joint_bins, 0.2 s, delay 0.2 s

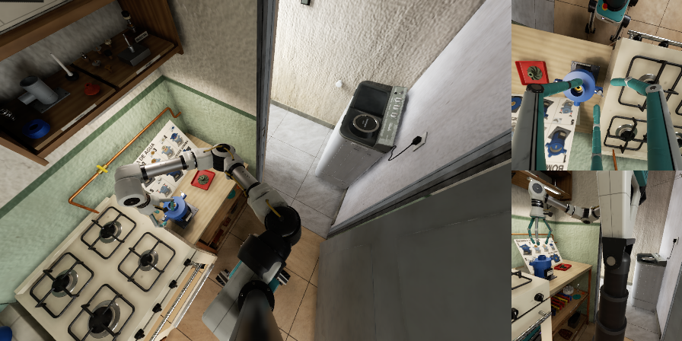R joints 75 19 -69 90 -105 105 166, 498 27 1075, 1 0 -100, 18 98 0, 64, tips 0 -39 199, 33 19 199, -33 19 199. Torso joints 479. Base. Camera 18 -54 1984, 28 -36 -89, -78 -62 0

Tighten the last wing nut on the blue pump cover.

138 136 119 139 141 122 123 112 128 126 128 130 129 128 125 130 128 128 128 128 128
